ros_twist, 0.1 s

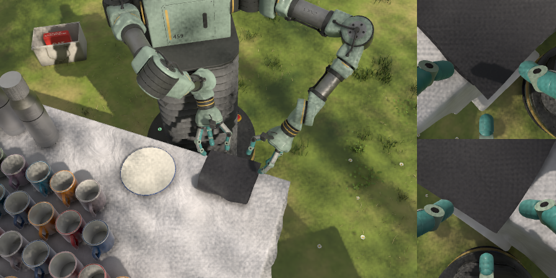R 388 26 22, 57 6 -82, -33 -90 -29, 78, tips 0 -47 146, 40 23 146, -41 24 147. L 474 172 24, 19 -61 -77, -71 -62 32, 78, tips 0 46 147, 40 -23 147, -41 -24 147. Camera 1193 -53 1278, -56 4 -83, 15 99 -5

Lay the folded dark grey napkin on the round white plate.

right_twist: {linear: {x: 0.000, y: 0.000, z: 0.000}, angular: {x: 0.00, y: 0.00, z: 0.00}}
right_gripper: {position: 0.078}
right_thumb: {thumb_x: 0.000, thumb_y: 0.000, thumb_z: 0.000}
right_index: {index_x: 0.000, index_y: 0.000, index_z: 0.000}
right_middle: {middle_x: 0.000, middle_y: 0.000, middle_z: 0.000}
left_twist: {linear: {x: 0.000, y: 0.000, z: 0.000}, angular: {x: 0.00, y: 0.00, z: 0.00}}
left_gripper: {position: 0.078}
left_thumb: {thumb_x: 0.000, thumb_y: 0.000, thumb_z: 0.000}
left_index: {index_x: 0.000, index_y: 0.000, index_z: 0.000}
left_middle: {middle_x: 0.000, middle_y: 0.000, middle_z: 0.000}
